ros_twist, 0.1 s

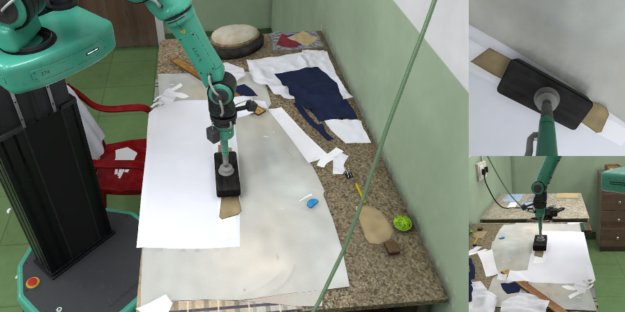R 484 259 35, 1 0 -100, 98 -19 1, 0. Camera 1146 -456 944, -50 56 -66, 76 65 -2

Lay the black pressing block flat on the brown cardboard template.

twist: {linear: {x: 0.000, y: 0.000, z: 0.000}, angular: {x: 0.00, y: 0.00, z: 0.00}}
gripper: {position: 0.040}
